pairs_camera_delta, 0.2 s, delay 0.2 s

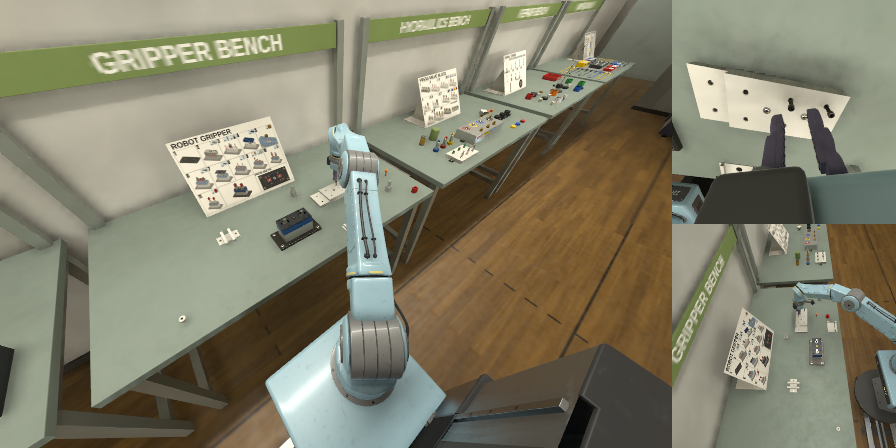R -2 -210 1006, -9 64 76, 49 -64 60, 24. Base. Camera 665, 0 -68 -73

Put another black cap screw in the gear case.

position x=+0 y=+3 z=+4 rotation rx=+0.1 ry=+0.0 rz=+0.0
